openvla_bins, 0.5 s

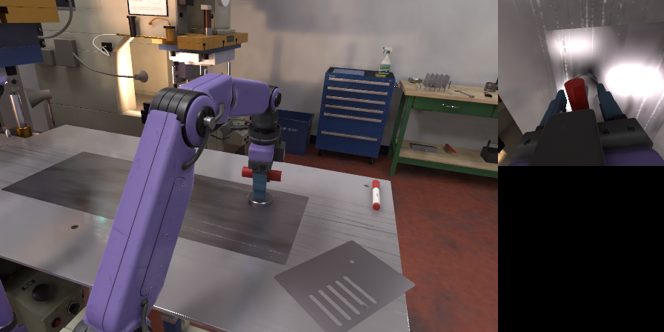R 31 45 763, -1 84 55, -20 53 -82, 60. Camera 408, 4 -90 -42

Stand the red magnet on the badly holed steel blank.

128 128 127 131 128 128 50
